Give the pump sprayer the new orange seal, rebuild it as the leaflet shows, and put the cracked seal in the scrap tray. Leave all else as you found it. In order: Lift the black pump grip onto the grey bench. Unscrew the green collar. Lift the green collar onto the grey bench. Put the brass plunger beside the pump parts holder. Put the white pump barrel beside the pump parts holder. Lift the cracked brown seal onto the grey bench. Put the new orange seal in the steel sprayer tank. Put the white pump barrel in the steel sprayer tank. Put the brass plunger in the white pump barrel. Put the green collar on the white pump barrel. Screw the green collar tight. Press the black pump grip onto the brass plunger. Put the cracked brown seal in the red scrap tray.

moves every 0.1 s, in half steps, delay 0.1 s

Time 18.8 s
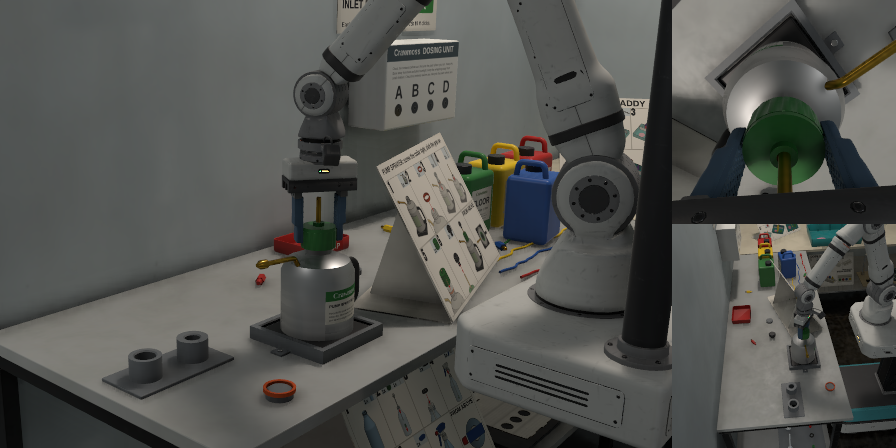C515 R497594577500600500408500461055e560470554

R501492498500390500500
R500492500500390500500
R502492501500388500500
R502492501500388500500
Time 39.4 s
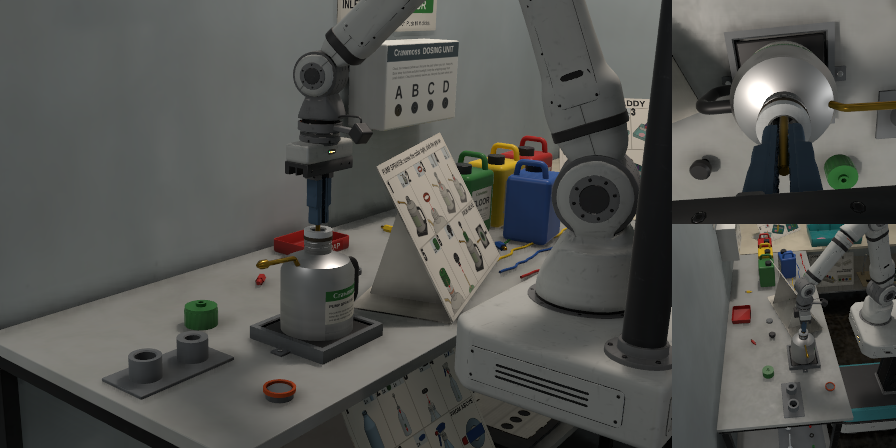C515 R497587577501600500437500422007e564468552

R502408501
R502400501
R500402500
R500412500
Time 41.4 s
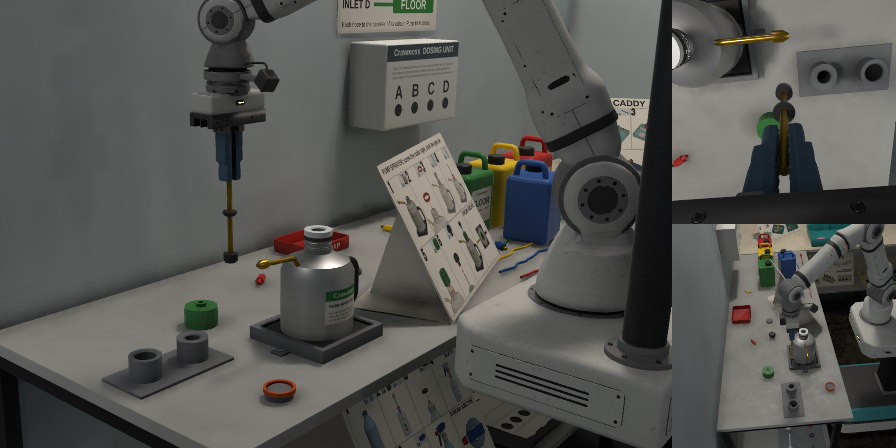C515 R462569561501600500437501423007e549474548

R447570456
R456568462
R471556472
R486542481
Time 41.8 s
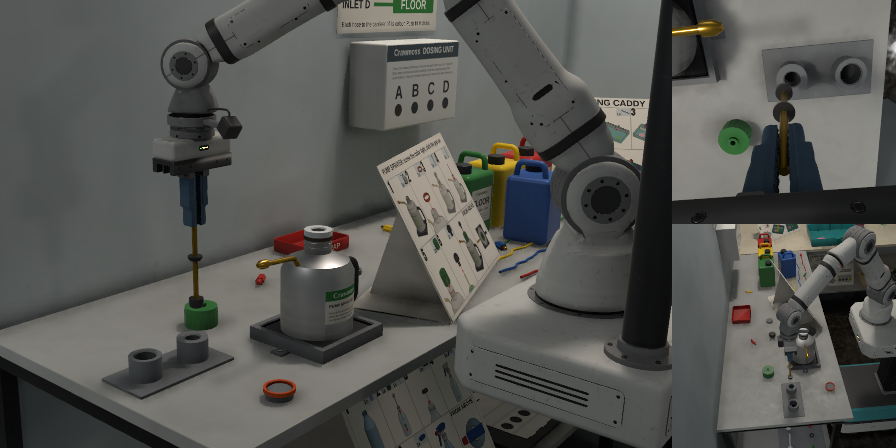C515 R451584552501600500437501423007e535483546

R495520489
R499506497
hold
hold
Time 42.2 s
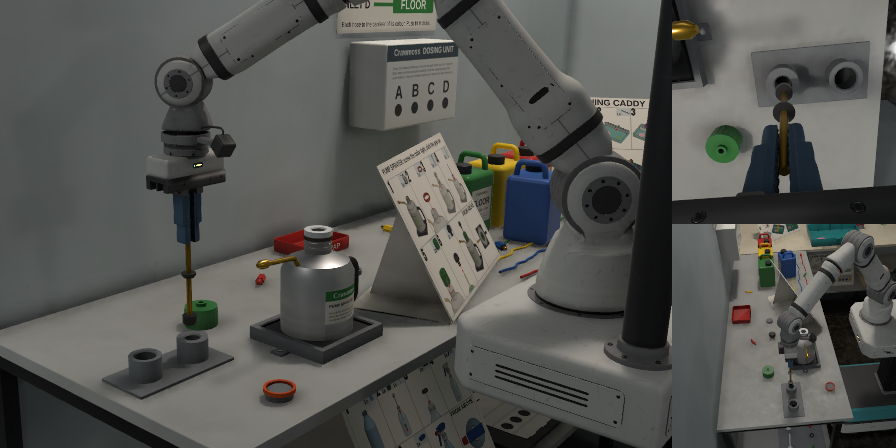C515 R450588550501600500437500422007e532486545

hold
hold
R504510498
R507524497
R507536497
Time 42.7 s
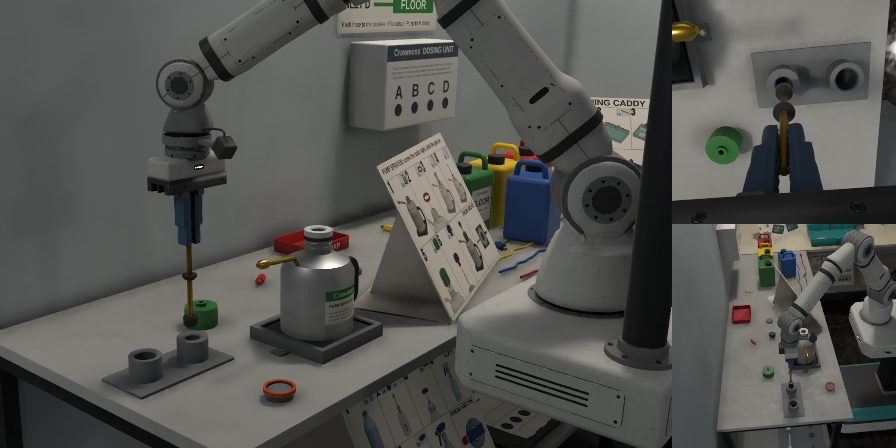C515 R450589550501600500437500423007e532486545

R505540496
R504540498
R503538499
R503530499
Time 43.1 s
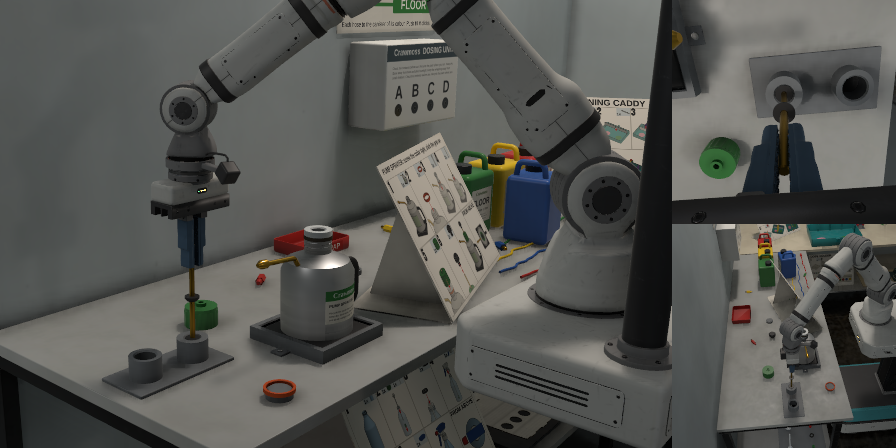C515 R451598550500600500437500423007e529488545

R503522499
R503512499
hold
hold
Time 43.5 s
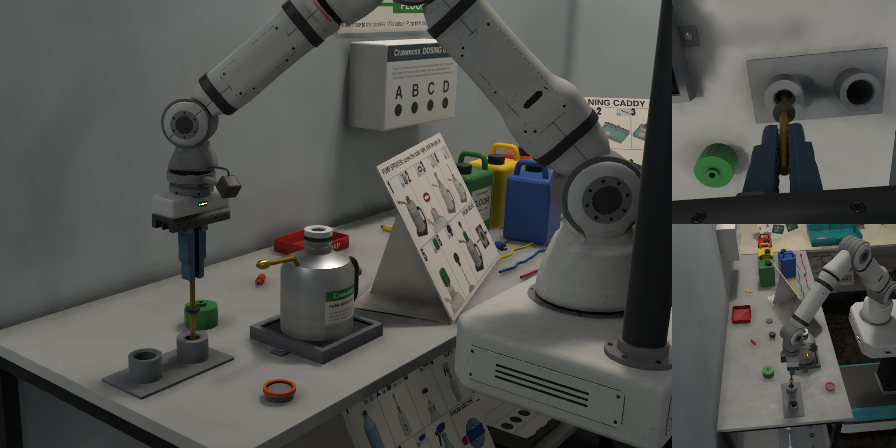C515 R451602550500600500437500422007e528489545

R501502498498500499521
hold
hold
hold
hold
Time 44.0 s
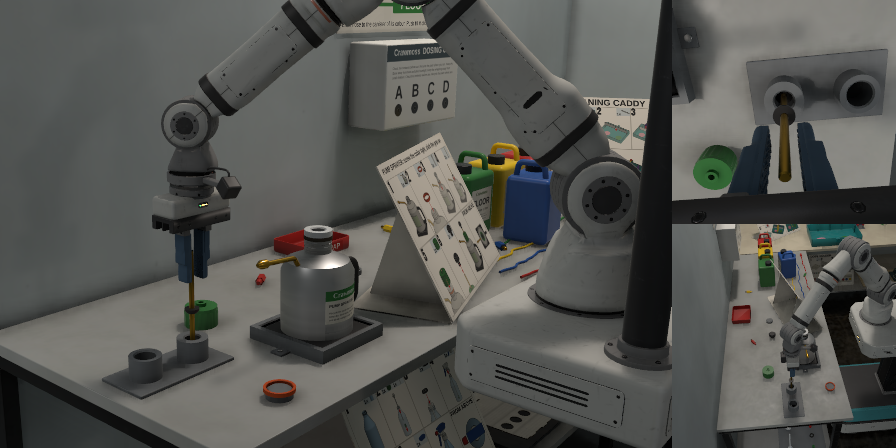C515 R451602550500600500437500422025e527490545

hold
hold
hold
R500468500
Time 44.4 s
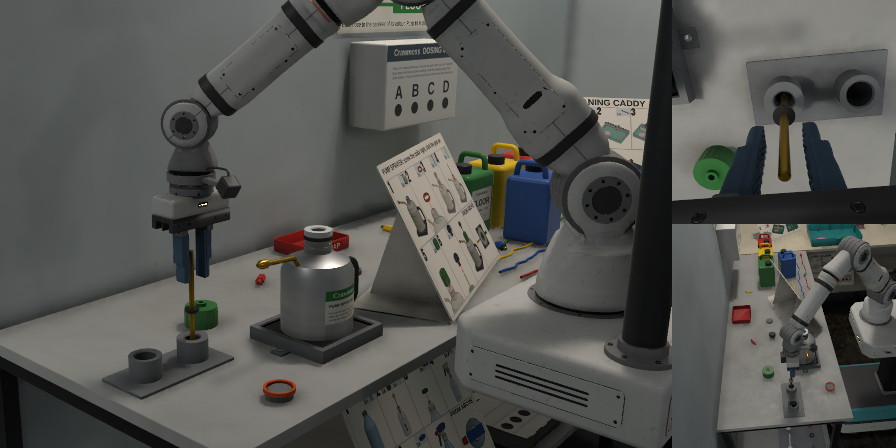C515 R451602550500600499437500422028e527490545

R501438498
R504420501
R511420505
R535440519
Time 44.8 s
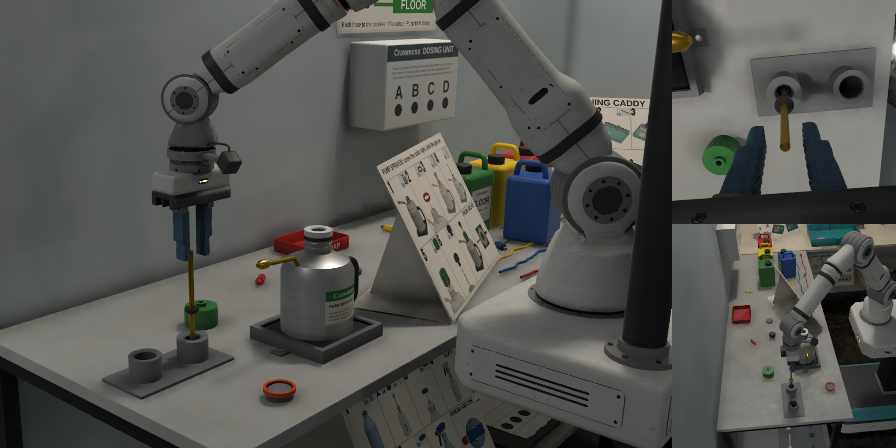C515 R452591549500600499437500422028e532485545

R563464536501500498534
R578484549
R583494555
R588498559
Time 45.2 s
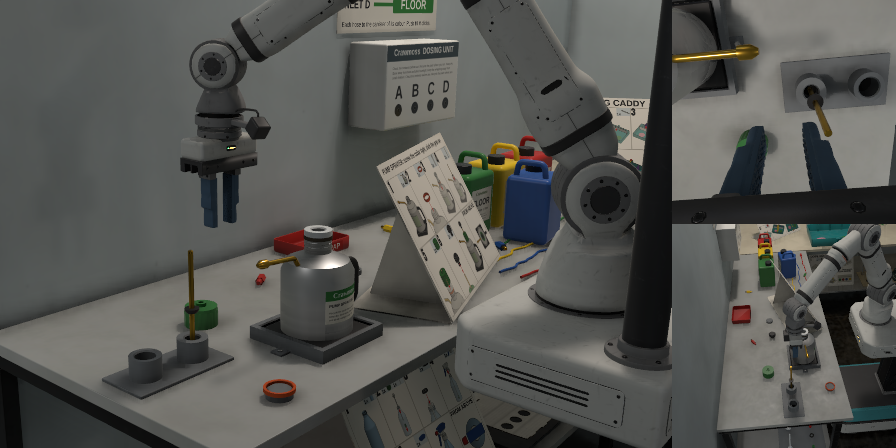C515 R463582556501600500437500422029e544477547

R593498559
R596502559
R594510558
R581522549
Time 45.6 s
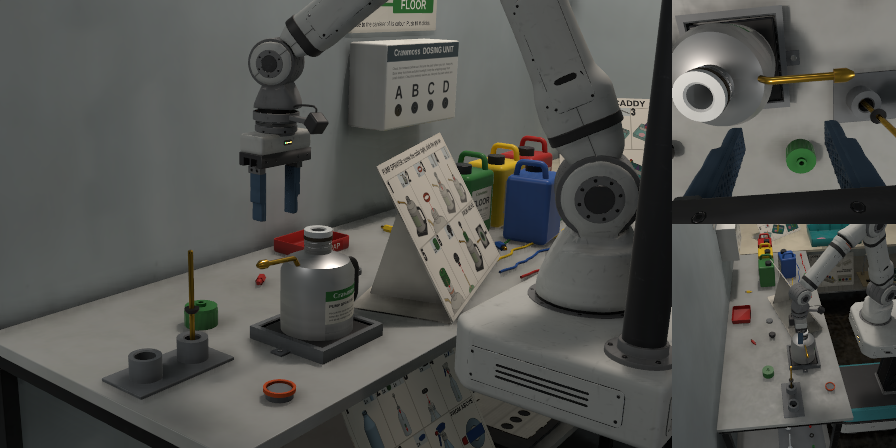C515 R483582569500600500437500422062e558471551

R563532536
R534538518
R509534504
R498520499
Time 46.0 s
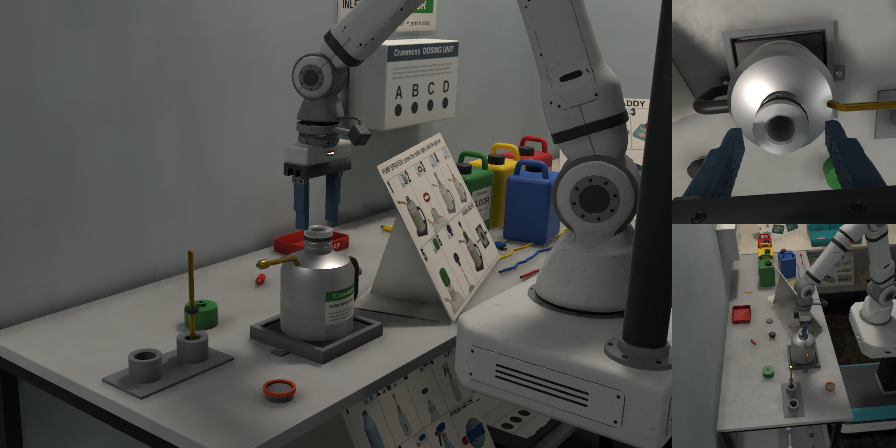C515 R497589577501600500437500422062e563469553

hold
hold
R500500500
hold
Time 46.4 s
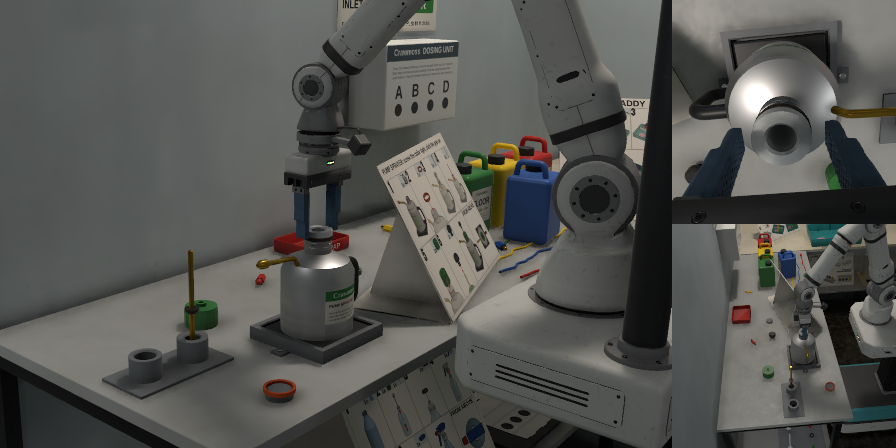C515 R497591576501600500437500422062e561470553

R502500501
R502500501500500500460
R502500501500500500460
R500500500500500500460
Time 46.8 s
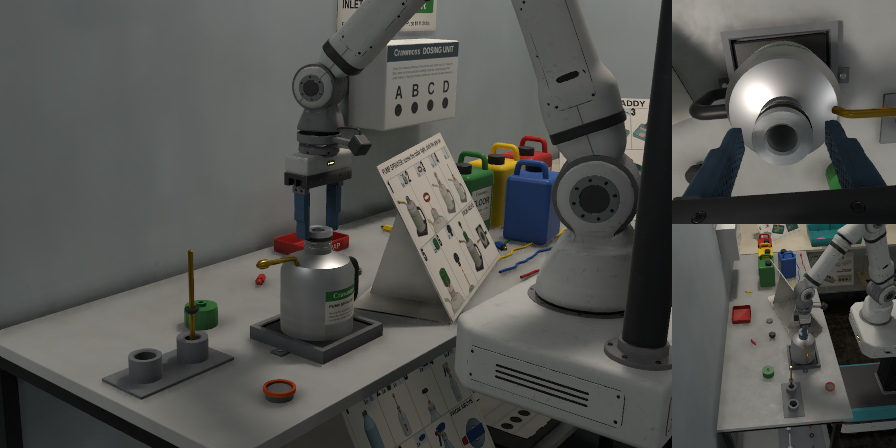C515 R497591577501600500437501422062e561470553

R500498500500500500460
R500500500500500500460
R500500500500500500490
R500500500500500500490
R500500500500500500490
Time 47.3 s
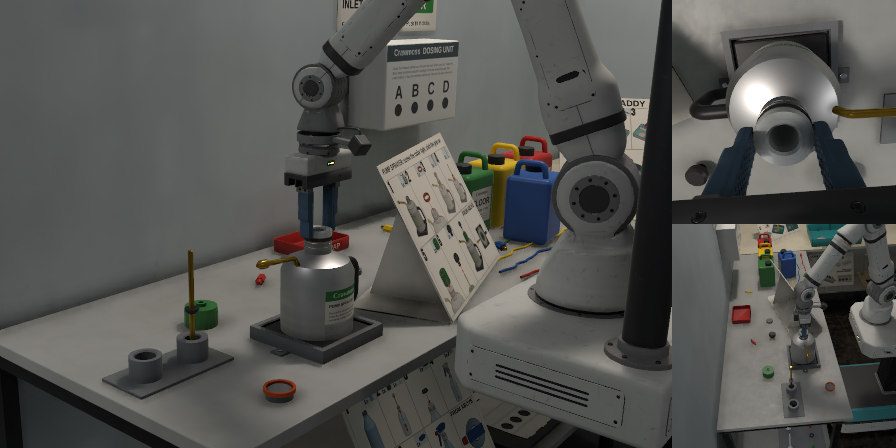C515 R497591577501600500437501422044e561470554

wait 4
R499472502
R499440502
R502412501
R503398499
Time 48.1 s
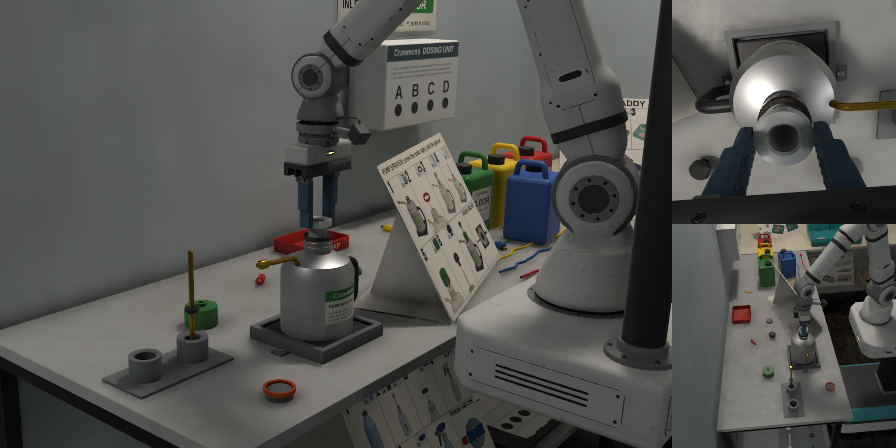C515 R497585577501600500437501422044e565468552

R501394498
R498396496
R495406494
R491418489
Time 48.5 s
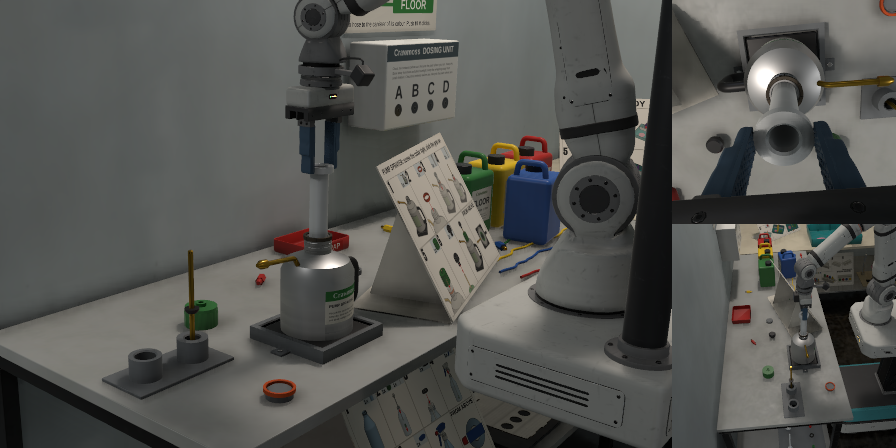C515 R497563577501600500437500422044e576465548

R474438467
R455458442
R439484426
R433506425
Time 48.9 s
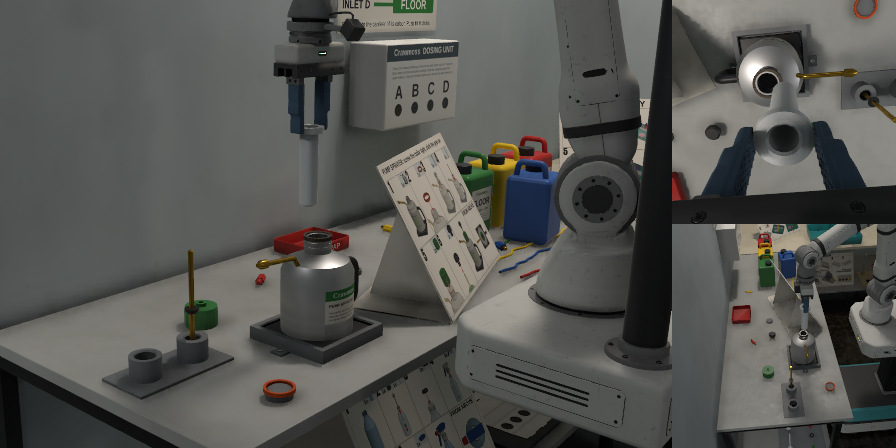C515 R492549570501600500437501422044e578465546

R429522427
R427530430
R426540434
R426550439
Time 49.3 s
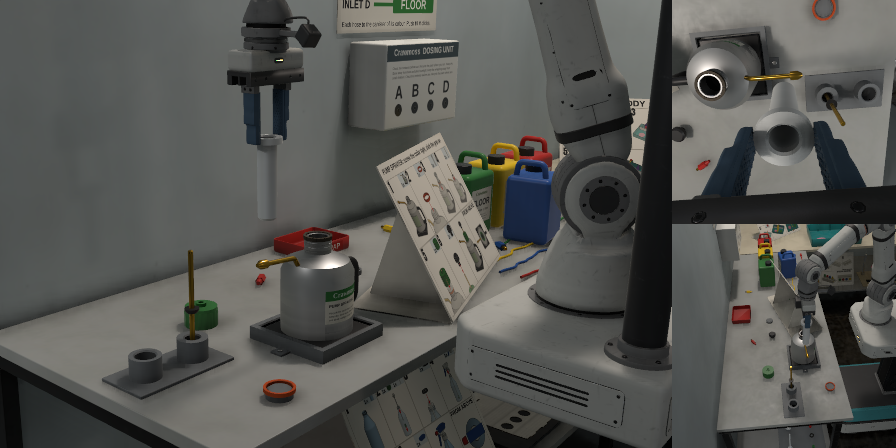C515 R474553552501600500437501422044e561469544

R425560446
R425566453
R429572463
R432576468
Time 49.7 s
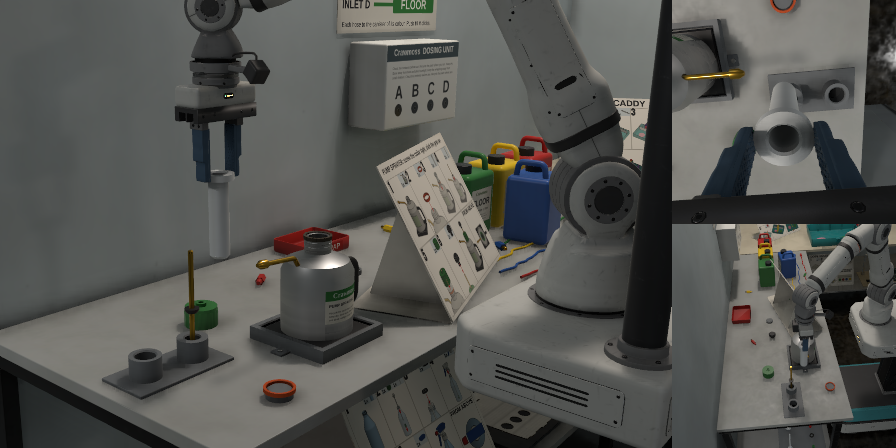C515 R460564542502600500437501422044e548475541

R436580470
R438582474
R444578479
R451570483
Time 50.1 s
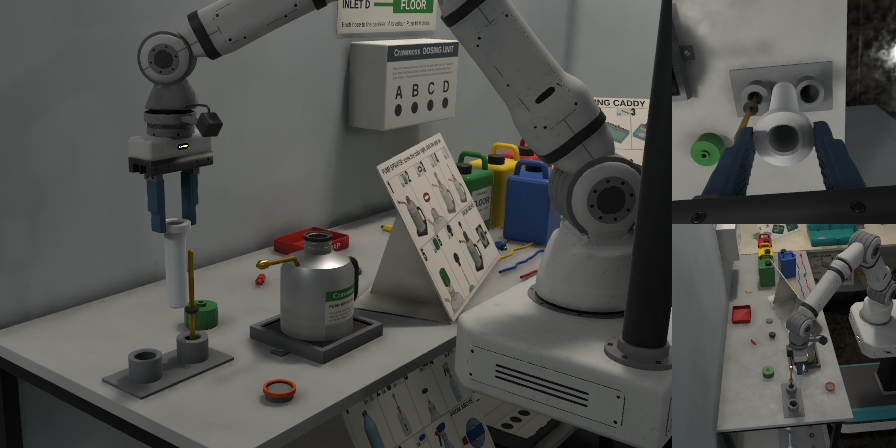C515 R446581535502600500437501422044e531486539

R464552489
R475534495
R487516498
hold
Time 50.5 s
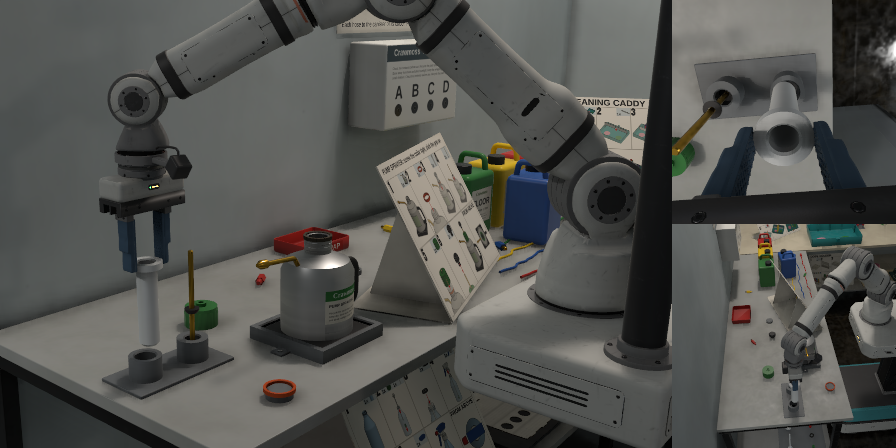C515 R437593532501600500437501422044e522495537

hold
hold
hold
R499508502
R497518501
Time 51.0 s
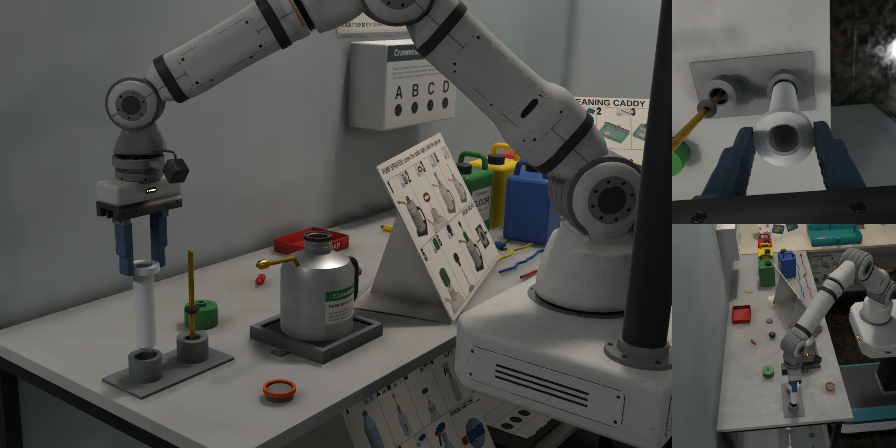C515 R437593532501600500437501422044e521496537

R498528499
R503532499
R503534499
R501536498
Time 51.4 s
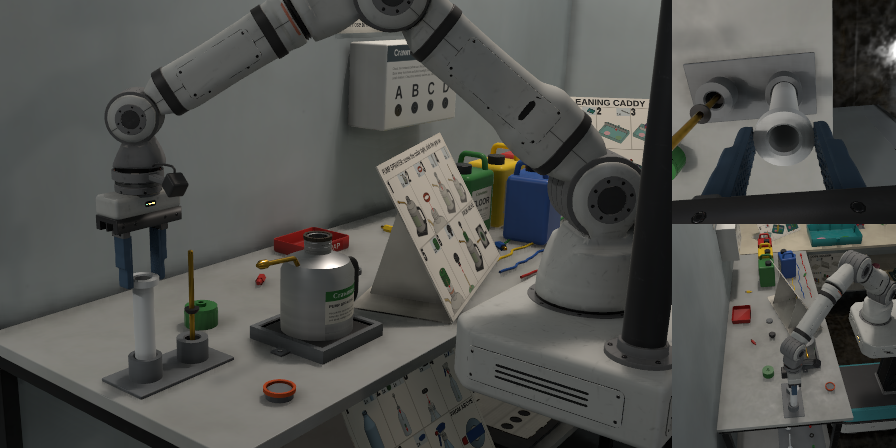C515 R437599532501600500437501422044e519498537

R501528498
R501518498
hold
hold
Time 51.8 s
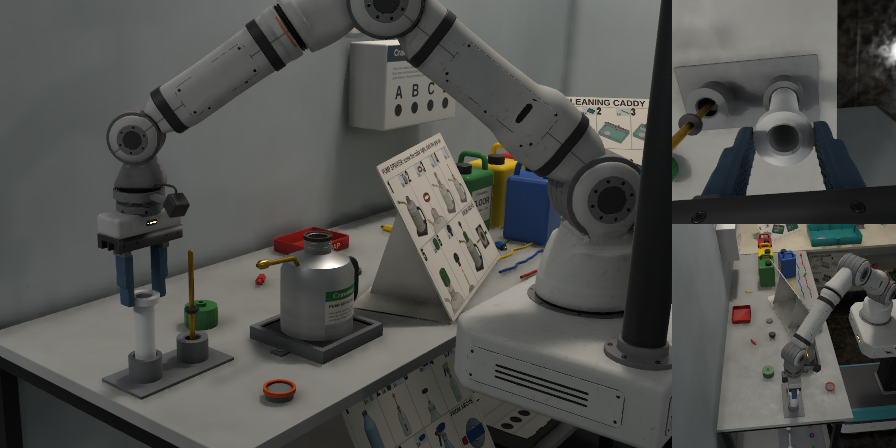C515 R437605532501600500437501422044e518500537

hold
R500502500498500499517
hold
hold
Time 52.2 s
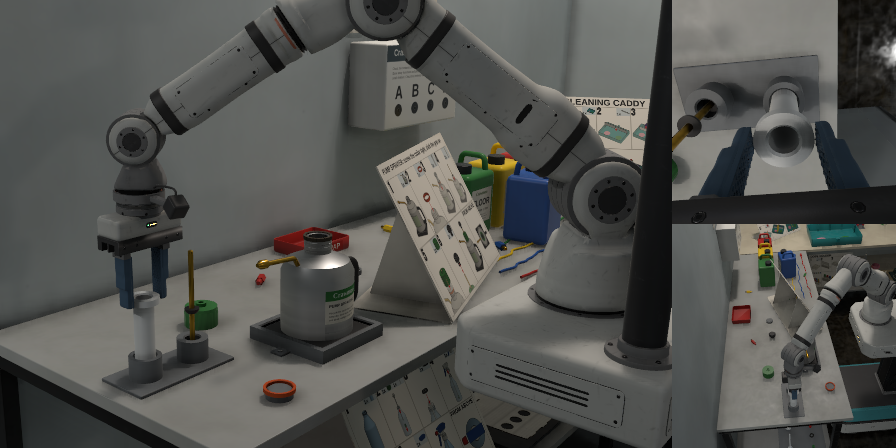C515 R437605532501600500437501422051e517501537

hold
hold
hold
hold
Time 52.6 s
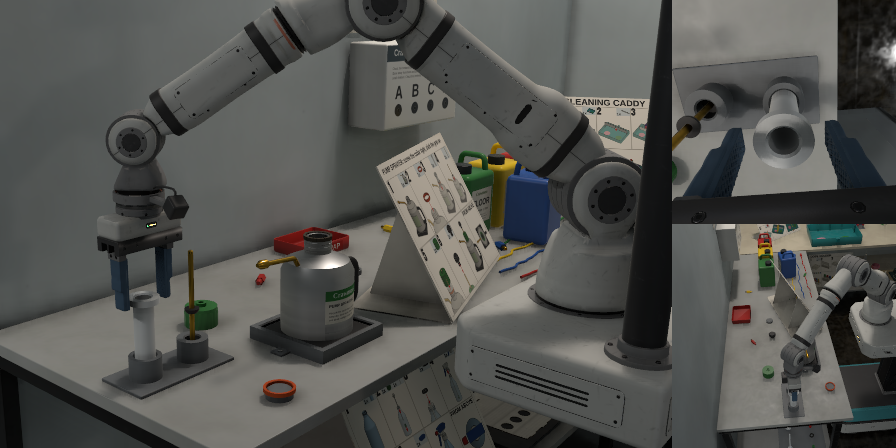C515 R437605532501600500437501422061e517501537

hold
hold
hold
R503466499
R507434505
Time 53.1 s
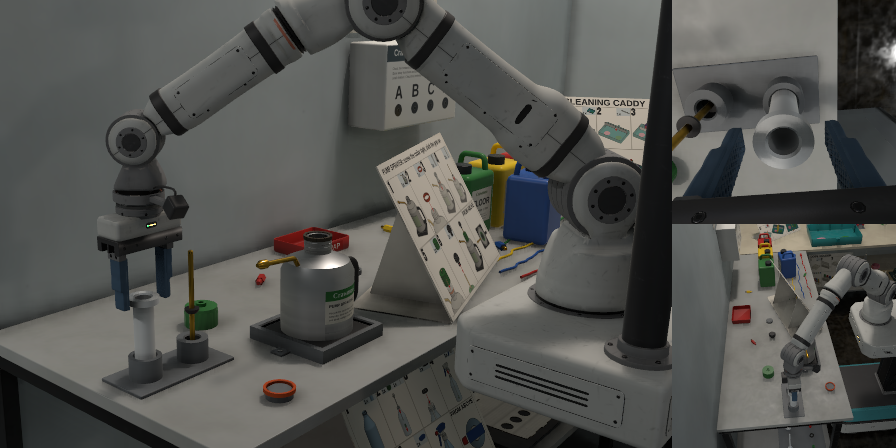C515 R437605532501600500437501422061e517501537

R525418517
R546420532
R565434547
R578452556500500500500
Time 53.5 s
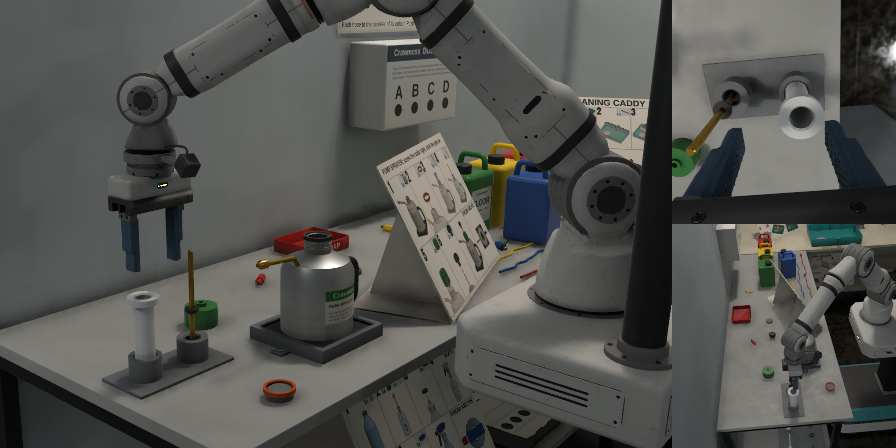C515 R442590536501600500437500422061e526491539

R585472564
R590484567
R590494567
R589500564
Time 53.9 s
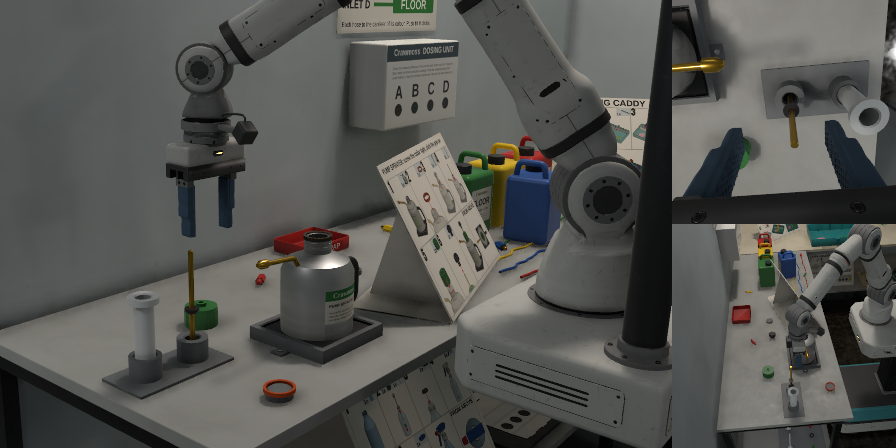C515 R460583549501600499437500422061e541479544

R589506564
R590512567
R587520565
R582526561
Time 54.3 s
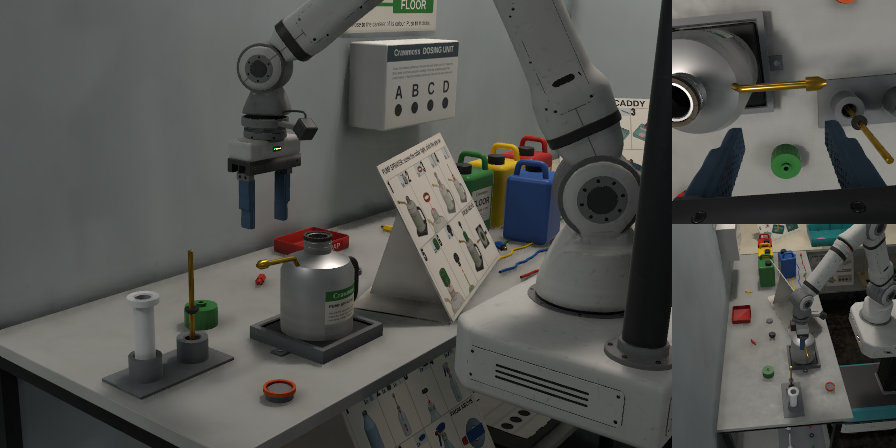C515 R480584563501600499437500422061e555472549

R573526553
R561526542
R536528525
R514530512
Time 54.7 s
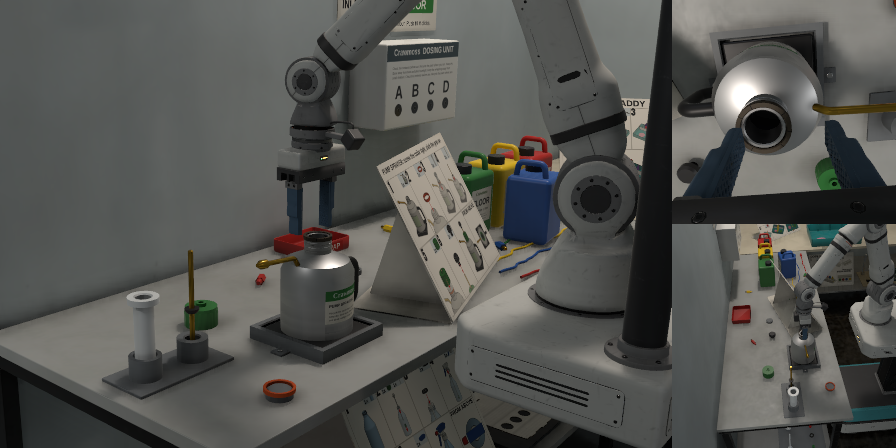C515 R496590574501600499437500422061e562469553

R501520503
R499506502
hold
hold
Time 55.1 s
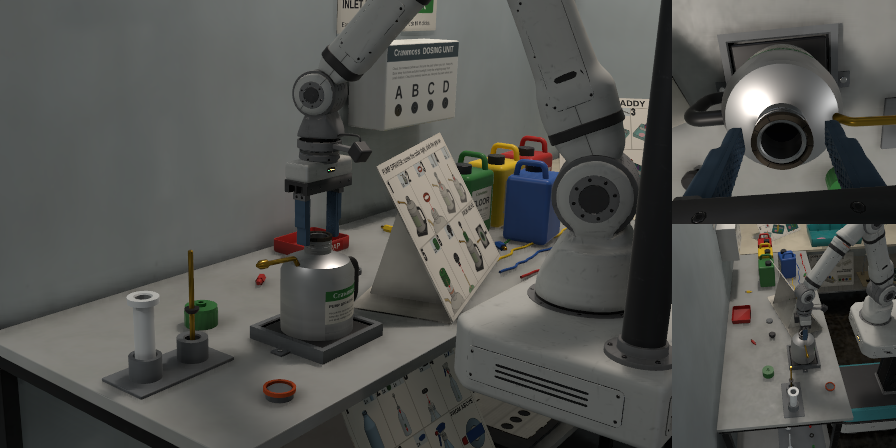C515 R497594576501600500437500422061e560470554

R499496502
R499492504500500500460
R499494504500500500460
R499498502500500500460
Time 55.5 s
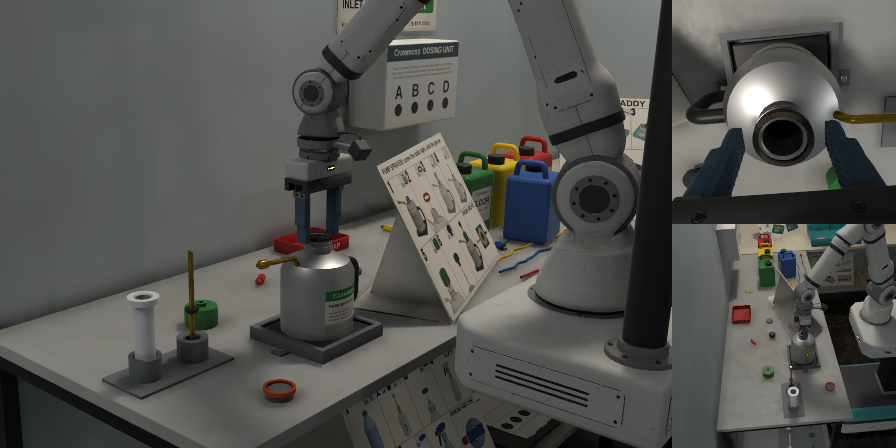C515 R497593577501600500437500422061e560470554

R500500500500500500460
R500500500500500500460
R500500500500500500490
R500500500500500500490
R500500500500500500490
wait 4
R500472500500498500500
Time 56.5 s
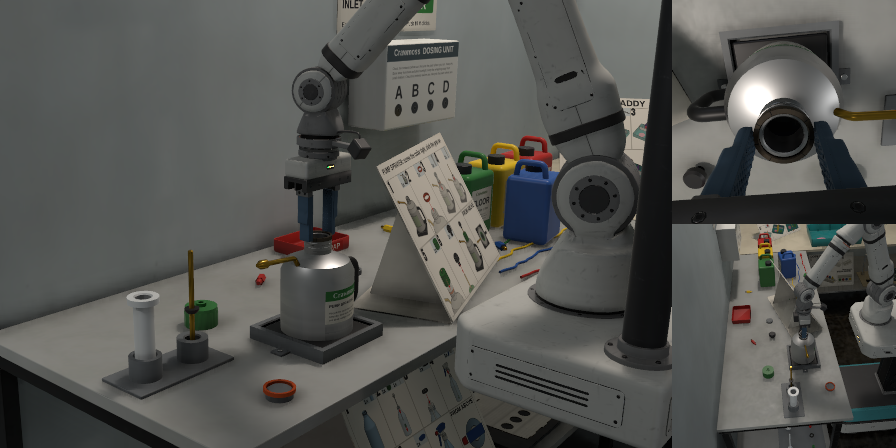C515 R497593577501600500437500422045e560470554

R495448504500494500500
R485454521500490500500
R470478543500486500500
R458514564500482500500
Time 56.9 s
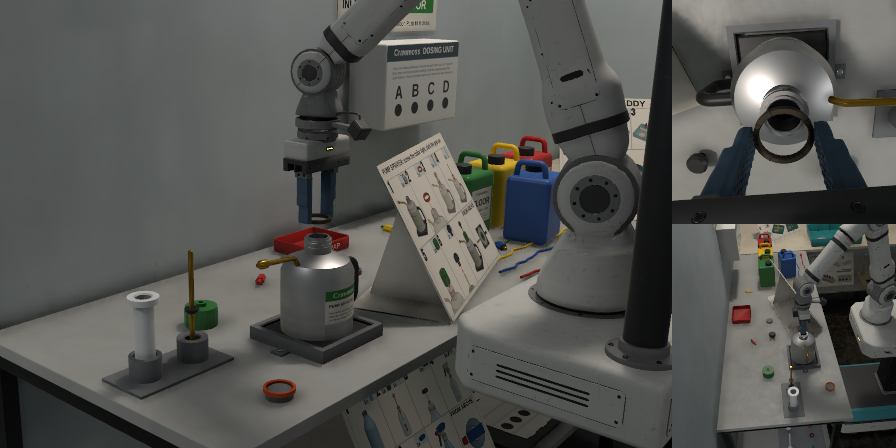C515 R496585579501600500440500420045e564469553

R456544574500480500500
R454564577502480501500
R454572573502480501500
R457580565502480501500
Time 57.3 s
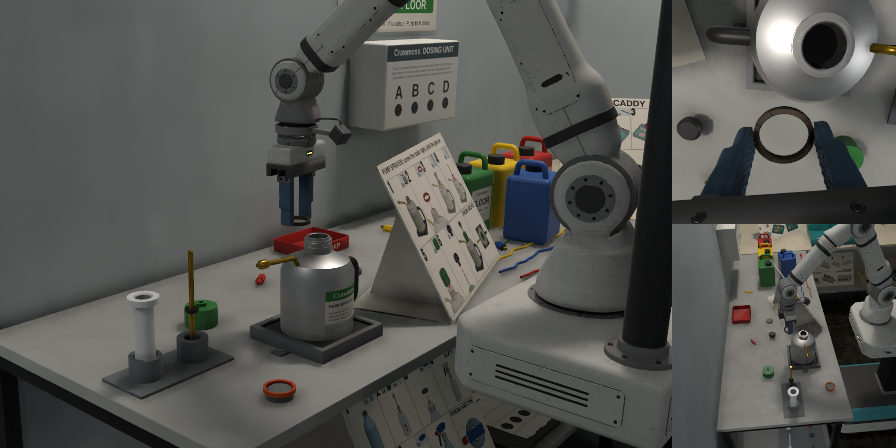C515 R487593594501600499452500412045e552476563

R460586558502480501500
R463590550502480501500
R469590542502480501500
R477584537502480501500
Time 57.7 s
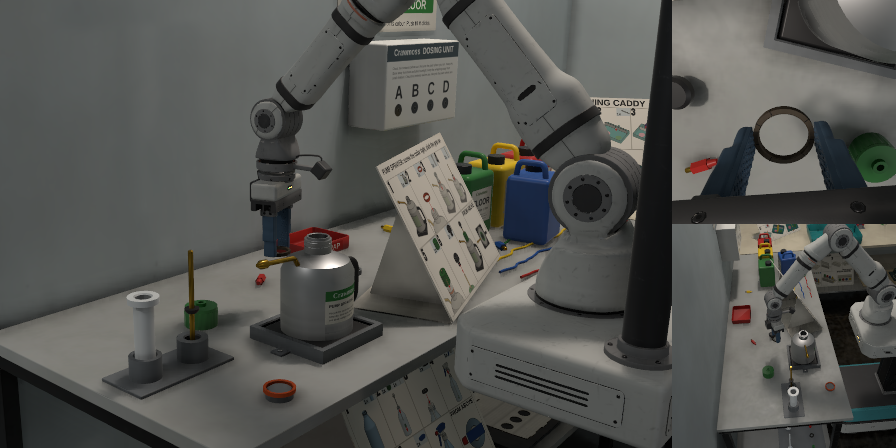C515 R478611607501600500466500406045e537489574

R483576532501480503500
R488566521501482503500
R492558512500486500500
R496544502500492500500
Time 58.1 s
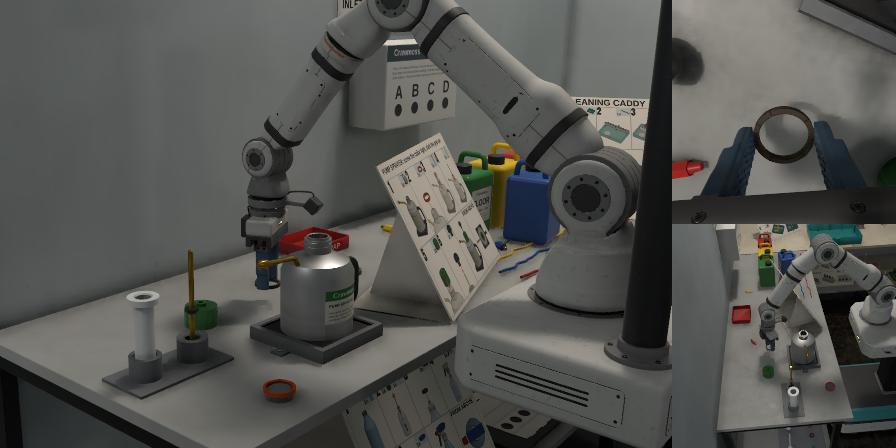C515 R474628613501600500480500402045e528501581

R498528499502496501500
R501512498
hold
hold
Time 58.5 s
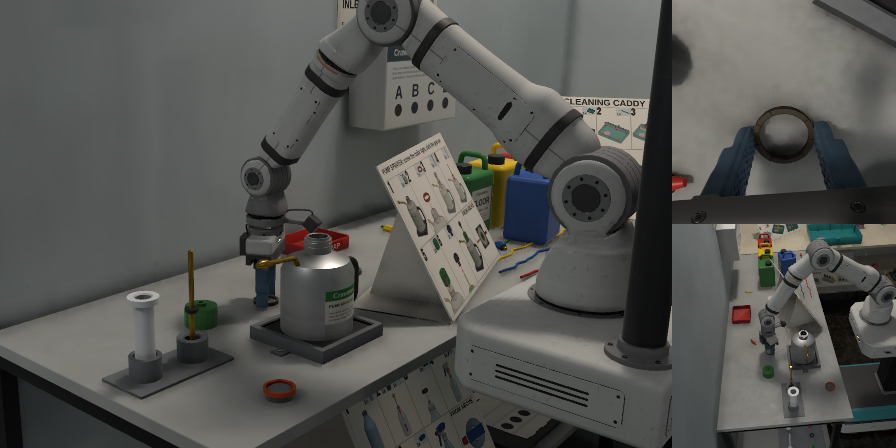C515 R474635614501600501485501401045e525505583

hold
R501500498500500500516
hold
R500500500
hold
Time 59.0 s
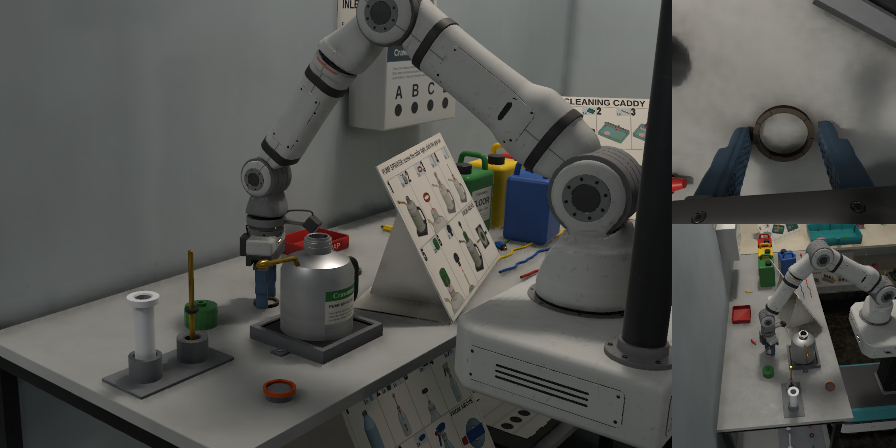C515 R474635614501600501484501401056e525505583

hold
hold
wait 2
R501470498
R502438494500502500500
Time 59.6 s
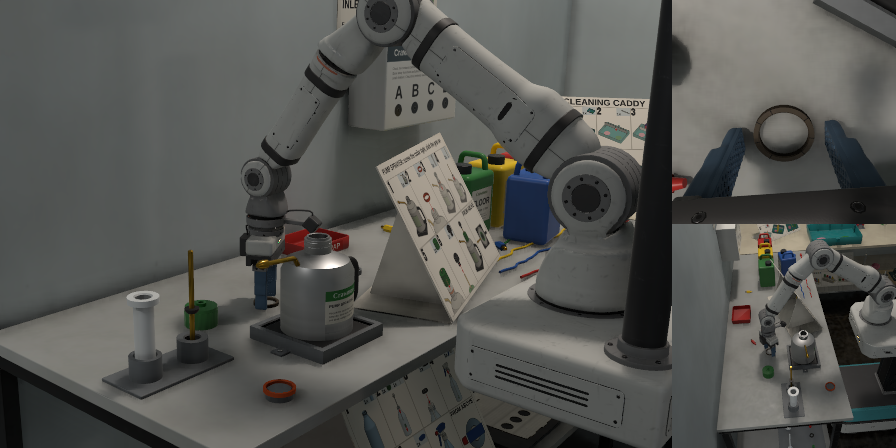C515 R474634614501600500484501401061e525505583

R503416478500504500500
R507412459498508499500
R509412441498512499500
R512416430500512500500
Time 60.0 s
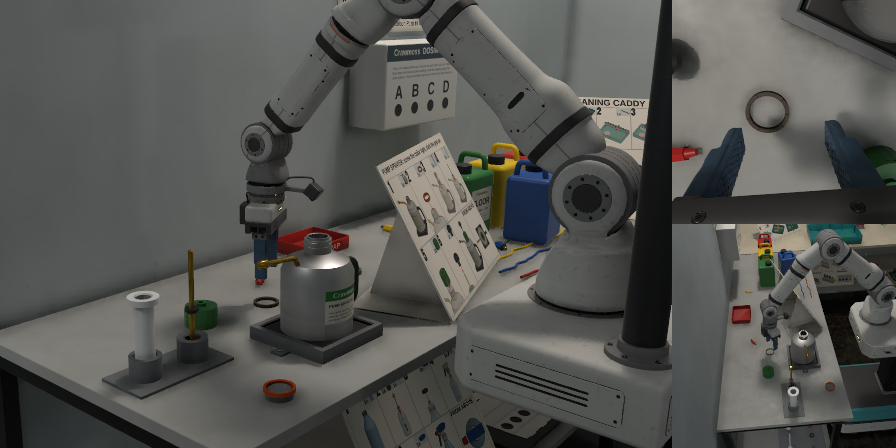C515 R474616608501600500480500402061e532495577

R509422424500514500500
R506428417500514500500
R510434412498514499500
R516440407498514499500
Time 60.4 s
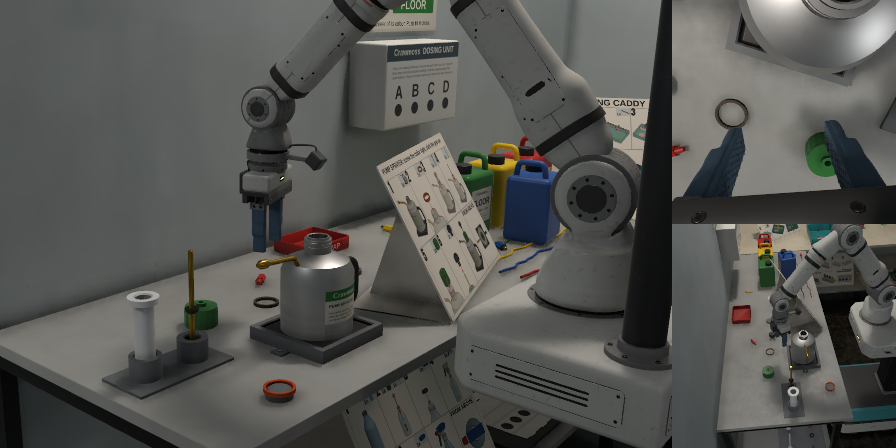C515 R476600590500600501470501405061e541482565

R516446404500514500500
R512452401500514500500
R513462400498514499500
R515472398498514499500
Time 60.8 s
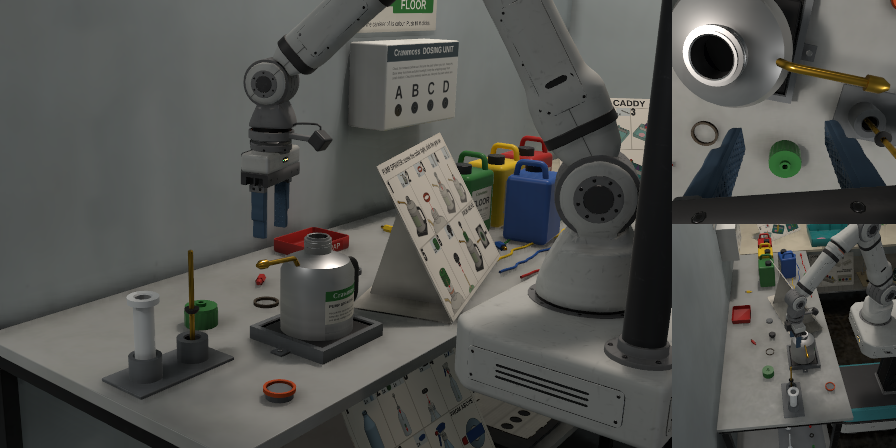C515 R479589569500600501460501408061e550474553

R515486394498512499500
R515504391498512499500
R515530398498514499500
R512550409499514502500
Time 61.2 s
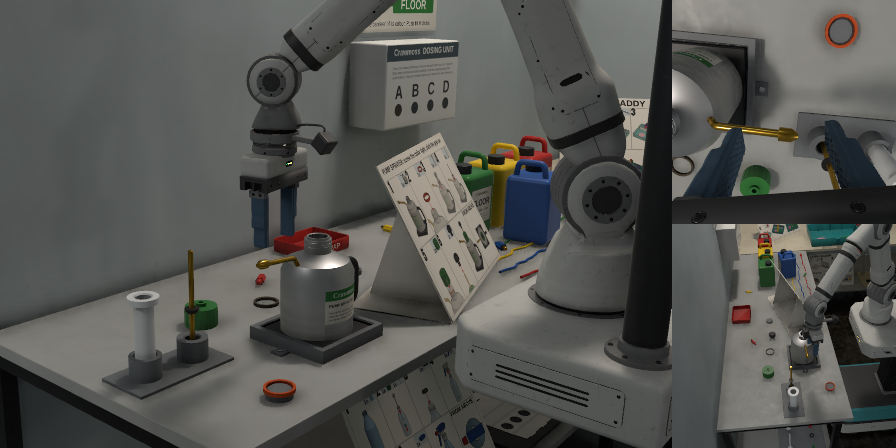C515 R482587546501600501451501413061e555471544

R510570422499514502500
R506582436498514499500
R504594449498512499500
R505600457499512502500
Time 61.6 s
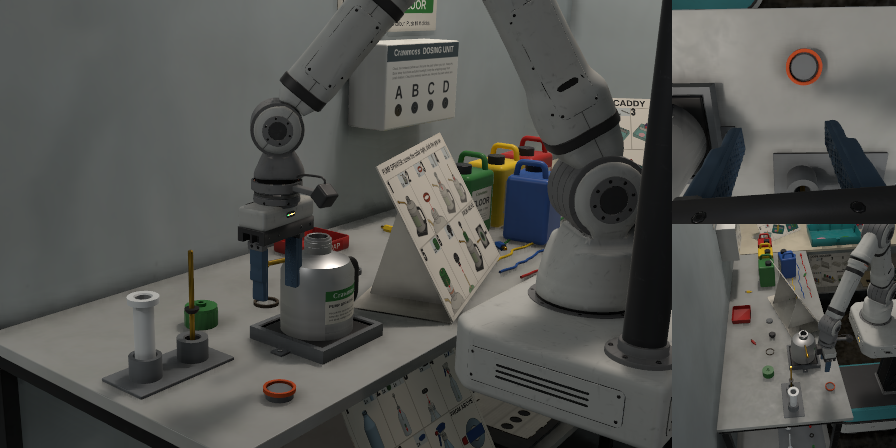C515 R484603530501600500442501419061e548475537

R506598463499510502500
R502588470
R500568478
R500544486
